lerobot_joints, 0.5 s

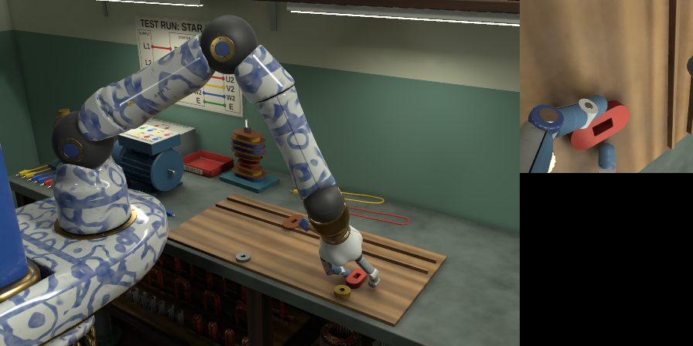R joints 62 52 -3 104 73 32 -91, 386 -401 29, 51 2 -86, 67 -64 38, 80, tips 0 -8 147, 71 41 147, -46 27 146. Torso joints 588. Base. Camera -528 -857 693, 73 55 -39, 59 -81 -3
{"j1.pos": 61.8, "j2.pos": 52.2, "j3.pos": -2.8, "j4.pos": 104.0, "j5.pos": 73.4, "j6.pos": 31.6, "j7.pos": -91.1, "grip.pos": 56, "thumb_x.pos": 0.0, "thumb_y.pos": -8.1, "thumb_z.pos": 146.9, "index_x.pos": 71.4, "index_y.pos": 41.1, "index_z.pos": 146.8, "middle_x.pos": -46.1, "middle_y.pos": 27.5, "middle_z.pos": 146.5, "t1.pos": 587.7, "forward.pos": 0.0, "left.pos": 0.0, "turn_left.pos": 0.0}

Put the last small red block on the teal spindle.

{"j1.pos": 61.9, "j2.pos": 52.4, "j3.pos": -2.8, "j4.pos": 103.7, "j5.pos": 73.4, "j6.pos": 31.6, "j7.pos": -91.1, "grip.pos": 50, "thumb_x.pos": 0.0, "thumb_y.pos": -8.3, "thumb_z.pos": 147.0, "index_x.pos": 71.3, "index_y.pos": 41.1, "index_z.pos": 146.9, "middle_x.pos": -34.4, "middle_y.pos": 19.1, "middle_z.pos": 147.4, "t1.pos": 587.5, "forward.pos": 0.0, "left.pos": -0.1, "turn_left.pos": 0.0}
